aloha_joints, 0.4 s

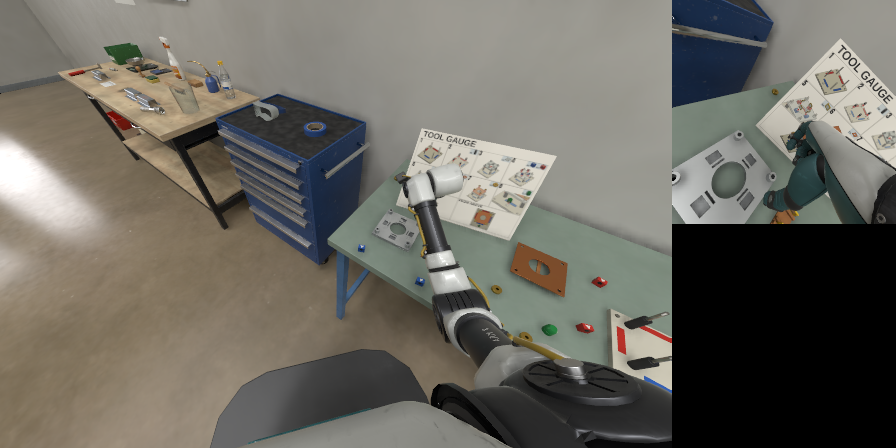R joints 27 21 90 5 -82 24, 557 -411 962, 1 0 -100, 89 -46 1, 43, tips 15 4 125, 15 80 111, 6 44 74, -10 40 66, -21 39 60. Torso joints 402. Base. Head -12 48. Camera 74 -21 1502, 65 -14 -75, -21 -98 0
[0.478, 0.375, 1.565, 0.091, -1.437, 0.422, 0.45, 0.015, 0.004, 0.125, 0.015, 0.080, 0.111, 0.006, 0.044, 0.074, -0.010, 0.040, 0.066, -0.021, 0.039, 0.060, 0.402, 0.000, 0.000, 0.000, -0.210, 0.838]

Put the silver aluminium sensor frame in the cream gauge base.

[0.381, 0.097, 1.646, -0.334, -1.523, 0.682, 0.31, 0.016, 0.015, 0.116, 0.016, 0.076, 0.108, 0.006, 0.044, 0.073, -0.010, 0.040, 0.065, -0.021, 0.039, 0.059, 0.402, 0.000, 0.000, 0.000, -0.210, 0.838]
